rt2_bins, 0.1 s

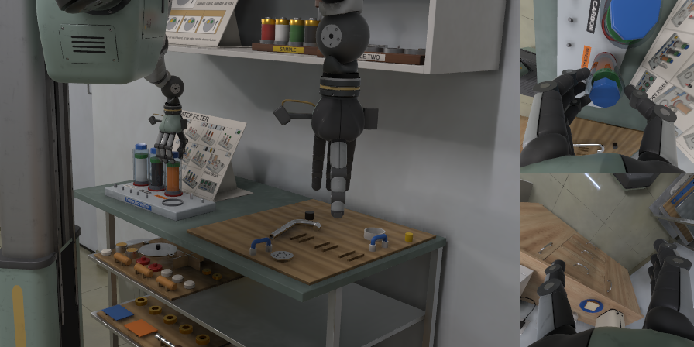R 467 -300 363, 0 0 -100, 0 100 0, 126, tips 0 -75 145, 23 74 147, 0 74 147, -23 74 147. L 18 844 163, 1 2 -100, 48 87 2, 58, tips 0 35 145, 23 -33 146, 0 -40 147, -23 -31 147. Base. Camera 389 -1231 614, -4 97 -23, 100 4 2

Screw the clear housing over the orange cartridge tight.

0 128 128 128 128 128 128 0 128 128 128 128 128 128 128 128 128 128 128 128 128 128 128 128 128 128 113 128 131 128 128 124 128 128 125 128 128 123 128 128 128 128
